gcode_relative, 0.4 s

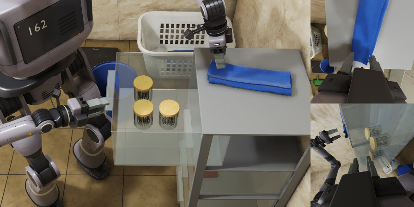R 292 47 185, 26 94 -21, -6 -20 -98, 27. L 484 402 297, 20 16 -97, 62 -79 -1, 50. Camera 1005 -475 1258, -43 47 -77, 71 70 3

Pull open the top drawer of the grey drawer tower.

T1 G91 G1 X-3.4 Y-3.8 Z0.0 A0.1 B-0.3 C0.1 S55.6
